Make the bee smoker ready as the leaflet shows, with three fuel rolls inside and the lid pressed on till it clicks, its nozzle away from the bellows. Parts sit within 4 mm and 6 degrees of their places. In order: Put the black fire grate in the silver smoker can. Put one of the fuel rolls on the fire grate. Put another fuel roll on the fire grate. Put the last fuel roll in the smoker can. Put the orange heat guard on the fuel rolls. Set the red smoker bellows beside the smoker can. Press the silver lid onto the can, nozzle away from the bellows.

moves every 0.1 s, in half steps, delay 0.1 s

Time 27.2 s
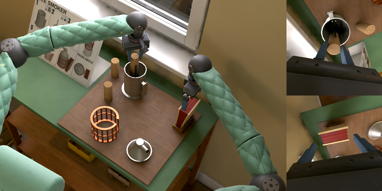C554 R568839489499600500442499418109e613796371 L508837540500600500402500479038e387794504

L496540500
L496528500
L498514500
hold
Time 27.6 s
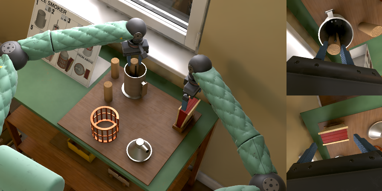C554 R568839489500600500442499418109e613796371 L508845541500600500402500479038e386799505

hold
hold
L496498498
L498500498
L498502496
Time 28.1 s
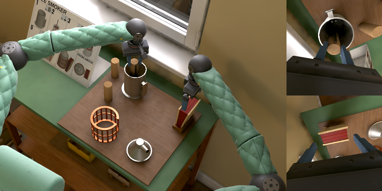C554 R568839489500600500442500418109e613796371 L508846541500600500402500479038e386800505

L498506494
L498510494
L496514496
L496516498
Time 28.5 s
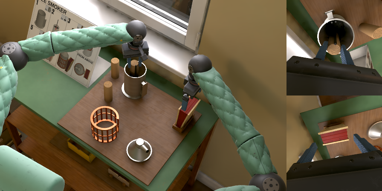C554 R568839489500600500442500418109e613796371 L508848540500600500402500479038e386801505

L498514498
L498510500
L498506500
hold
